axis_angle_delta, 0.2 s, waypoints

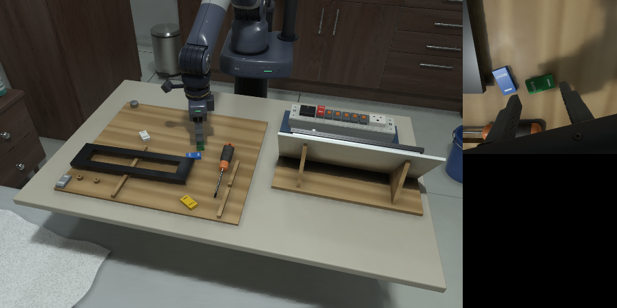R 629 -85 64, 0 0 -100, -97 -22 0, 52. Base. Camera 1483 125 715, -76 -10 -64, -14 99 0

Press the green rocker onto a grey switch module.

position: 0.0 0.0 -2.7; rotation: 0.17 0.89 0.42 0.1
base: 0.0 0.0 0.0
